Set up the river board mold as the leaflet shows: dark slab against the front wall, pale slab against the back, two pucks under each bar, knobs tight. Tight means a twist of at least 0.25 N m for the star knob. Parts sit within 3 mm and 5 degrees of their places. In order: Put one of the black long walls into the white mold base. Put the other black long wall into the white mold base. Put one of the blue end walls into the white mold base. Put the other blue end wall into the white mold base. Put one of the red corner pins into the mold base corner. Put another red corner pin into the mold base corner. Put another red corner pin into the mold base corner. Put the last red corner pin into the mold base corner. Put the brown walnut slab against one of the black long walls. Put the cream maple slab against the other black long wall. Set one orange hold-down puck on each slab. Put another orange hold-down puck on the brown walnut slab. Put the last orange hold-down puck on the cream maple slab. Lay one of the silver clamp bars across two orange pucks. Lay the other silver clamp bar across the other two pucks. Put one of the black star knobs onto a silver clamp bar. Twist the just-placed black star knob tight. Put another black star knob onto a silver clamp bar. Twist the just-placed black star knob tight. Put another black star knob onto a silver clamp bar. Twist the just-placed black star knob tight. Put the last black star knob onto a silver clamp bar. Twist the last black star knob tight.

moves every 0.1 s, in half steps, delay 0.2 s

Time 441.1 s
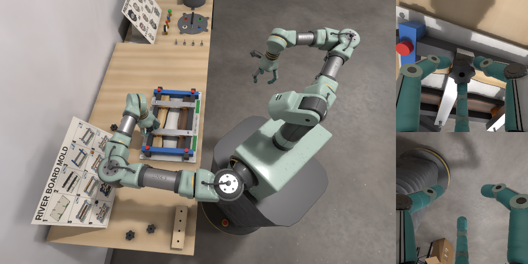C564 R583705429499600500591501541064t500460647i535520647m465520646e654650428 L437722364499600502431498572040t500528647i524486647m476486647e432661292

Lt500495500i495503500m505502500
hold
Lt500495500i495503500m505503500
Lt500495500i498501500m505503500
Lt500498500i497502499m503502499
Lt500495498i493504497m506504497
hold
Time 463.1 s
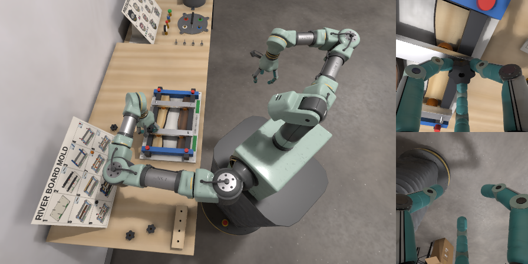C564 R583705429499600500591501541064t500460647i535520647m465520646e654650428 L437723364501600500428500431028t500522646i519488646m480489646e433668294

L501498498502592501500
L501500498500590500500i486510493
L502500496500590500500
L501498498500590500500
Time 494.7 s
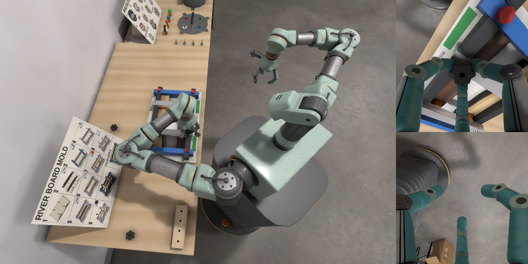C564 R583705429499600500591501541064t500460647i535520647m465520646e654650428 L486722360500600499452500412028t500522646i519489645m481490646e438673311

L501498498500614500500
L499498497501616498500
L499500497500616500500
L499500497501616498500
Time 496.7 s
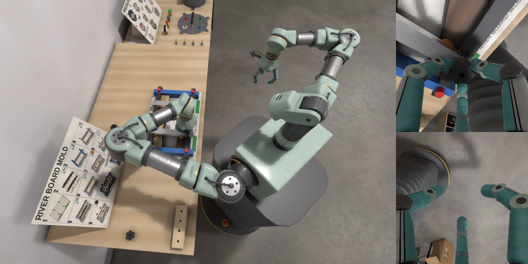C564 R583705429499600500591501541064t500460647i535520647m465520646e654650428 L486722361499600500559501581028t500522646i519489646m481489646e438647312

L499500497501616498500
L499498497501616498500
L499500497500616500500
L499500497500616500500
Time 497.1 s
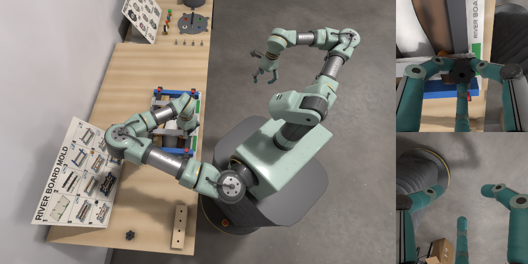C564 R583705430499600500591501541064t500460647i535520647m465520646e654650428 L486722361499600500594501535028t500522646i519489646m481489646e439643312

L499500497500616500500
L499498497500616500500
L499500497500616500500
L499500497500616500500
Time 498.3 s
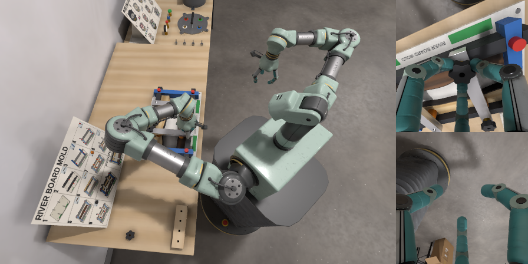C564 R583705429499600500591501541064t500460647i535520647m465520646e654650428 L486722360500600500507500400028t500522646i519489646m481489646e443634314

L500498496t500491496i490507495m511506495
L500496496500492500500t500499500i499501500m501501500
L501496494500454500500t500501500i501499500m499499500
L501496494500412500500t500502500i502499500m498499500
L501498494502378501500t500503500i502498500m497499500
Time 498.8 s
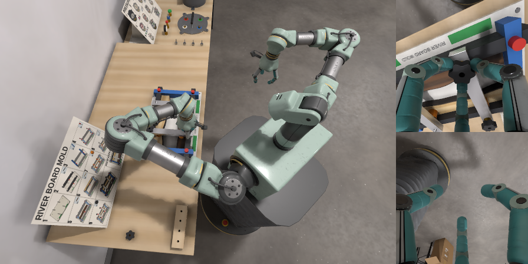C564 R583705430499600500591501541064t500460647i535520647m465520646e654650428 L486722360500600500509500400030t500523646i520489646m480489646e443634314

L500498496502364501500t500507500i505496500m494498500
L499498497500360500500t500508500i507495500m493497500
L499496497500358500500i506495500
L498496499500358500500i503498500m497498500
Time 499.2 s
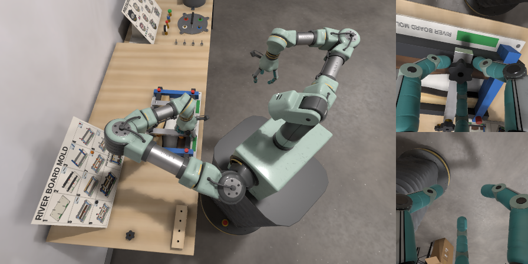C564 R583705429499600500591501541064t500460647i535520647m465520646e654650428 L486722360500600500568500427042t500528646i525486647m475486646e441637313

L499498497500358500500m500499500
L499498497502358501500i499501500
L499500497502358501500
L500500496502360501500
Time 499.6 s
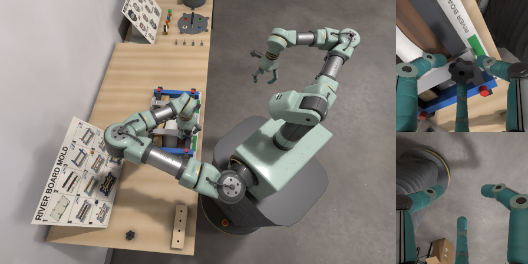C564 R583705430499600500591501541064t500460647i535520647m465520646e654650428 L486722360500600500599500489051t500533646i530483647m471483646e440642312

L502500496500360500500
L502498496500360500500
L501496498500358500500
L499498497500358500500
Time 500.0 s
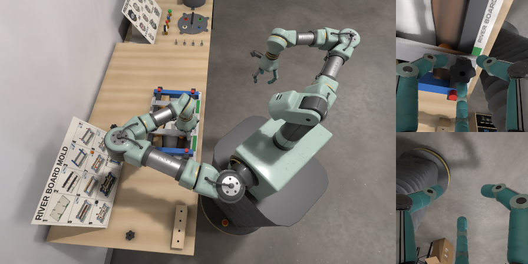C564 R583705429499600500591501541064t500460647i535520647m465520646e654650428 L486722360499600500570500571050t500533646i529483647m472483646e438647311

L501498498500358500500e495530497
L501498498500358500500
L501498498500360500500
L499496497500360500500
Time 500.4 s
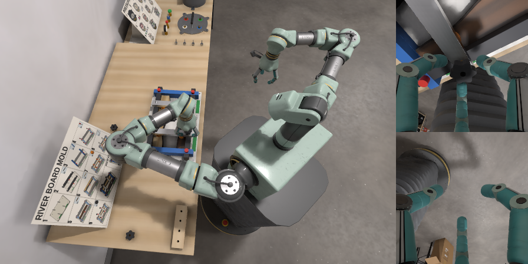C564 R583705429499600500591501541064t500460647i535520647m465520646e654650428 L486722360500600500497500600050t500533646i529483647m472483646e437653310

L499498497500360500500
L499498497500358500500
L500500496500358500500
L500498496500358500500
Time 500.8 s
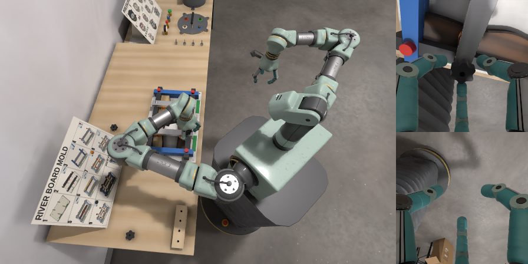C564 R583705430499600500591501541064t500460647i535520647m465520646e654650428 L486722360500600499426501567050t500533646i529483647m472483646e437658310

L500498496499360502500
L499498497500360500500
L501498498500366500500
L502498496500404500500
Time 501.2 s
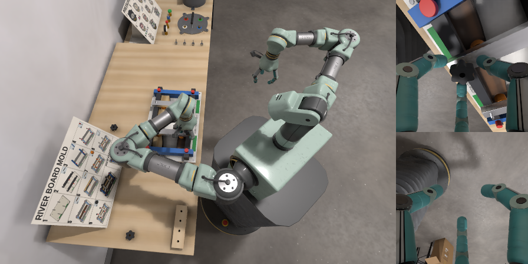C564 R583705429499600500591501541064t500460647i535520647m465520646e654650428 L486722360500600499400500492050t500533646i529483647m472483646e437665310

L502498496500446500500
hold
hold
hold
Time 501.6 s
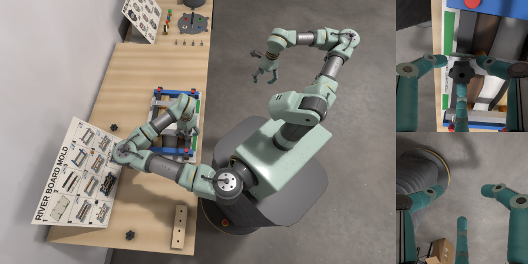C564 R583705429499600500591501541064t500460647i535520647m465520646e654650428 L486722360501600500418500443050t500533646i529483647m472483646e437670310

hold
Lt500495500i496502500m504503500
hold
Lt500495500i496502500m504503500
Lt500496500i496503500m504502500
Lt500496500i496503500m504502500
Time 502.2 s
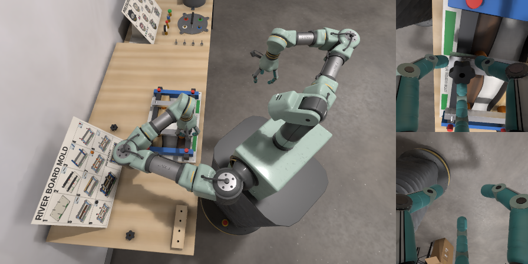C564 R583705429499600500591501541064t500460647i535520647m465520646e654650428 L486722360501600500418500443045t500530646i527484647m473484646e437671310

Lt500496500i496503500m504502500
Lt500496500i496502500m504503500
Lt500496500i496502500m499500500
Lt500501500i495502500m499500500
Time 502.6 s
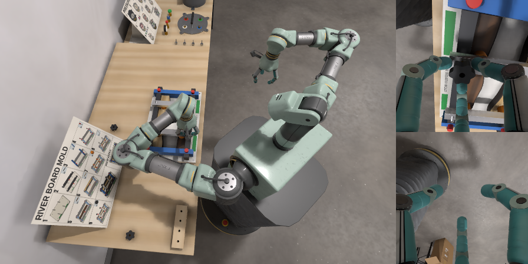C564 R583705430499600500591501541064t500460647i535520647m465520646e654650428 L486722360501600500418500443034t500524646i522488647m478487647e437671310

Lt500497499i496502498m506504498
Lt500490496i489506494m515508494
Lt500487495i487508493m517510492
Li487508493
Lt500489495
L499498497500506500500
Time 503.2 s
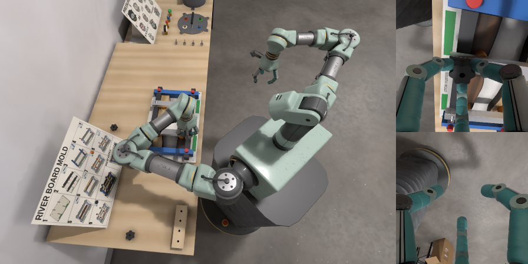C564 R583705430499600500591501541064t500460647i535520647m465520646e654650428 L486722360501600500418500443029t500522646i519489646m479488647e437671310

L499498497500536500500
L499498497500572500500
L499498497500600500500
L499498497500610500500
L499498497500612500500
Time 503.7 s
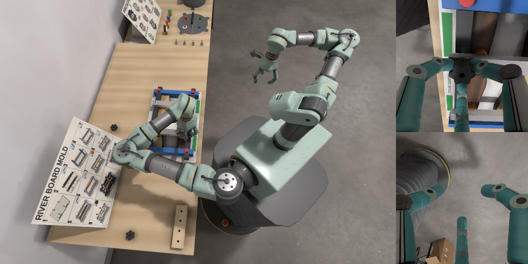C564 R583705429499600500591501541064t500460647i535520647m465520646e654650428 L486722360501600500410500457028t500522646i518489646m479488646e437669310

L502498496500614500500
L502498496500614500500
L502498496500614500500
L502498496500614500500t500487495i485508493m517509492
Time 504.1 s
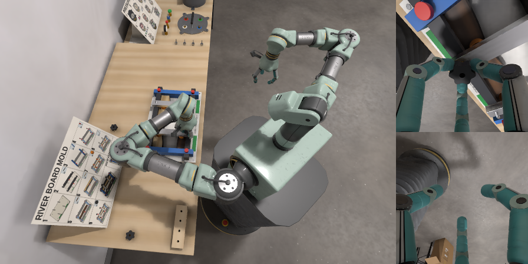C564 R583705429499600500591501541064t500460647i535520647m465520646e654650428 L486722360500600499402500519028t500522646i518490646m479489646e437664310

L502498496500614500500t500485493i484509491m519510490
L502498496500614500500t500483492i482510490m521511489
L502498496500614500500
L502498496500614500500
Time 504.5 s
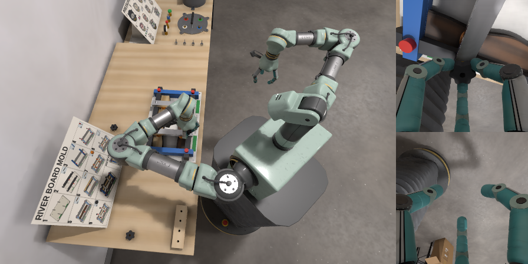C564 R583705430499600500591501541064t500460647i535520647m465520646e654650428 L486722360499600499433500574028t500522646i518490646m480489646e437658310

L503498495500614500500t500484493
L503498495498614499500
L503498495498614499500
L503498495498614499500
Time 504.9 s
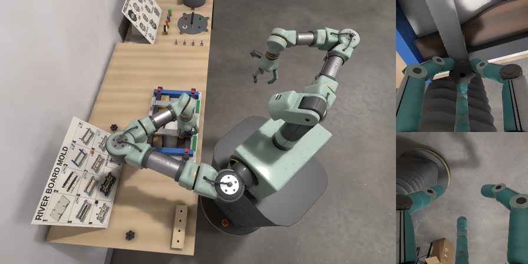C564 R583705430499600500591501541064t500460647i535520647m465520646e654650428 L486722360499600500492500600028t500522646i519490646m480489646e437653311

L501498494500614500500
L501498494500614500500
L501498494500614500500
L501500494498614499500
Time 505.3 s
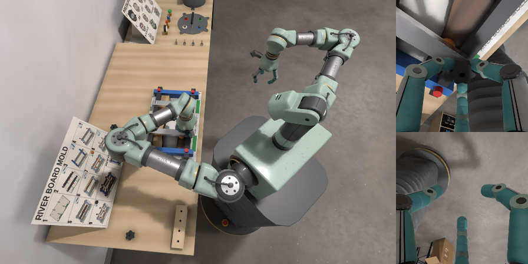C564 R583705430499600500591501541064t500460647i535520647m465520646e654650428 L486722361499600500554501584028t500522646i519490646m480489646e438649311

L501500494498612499500
L501500494498612499500
L501500494500612500500
L499498493500614500500
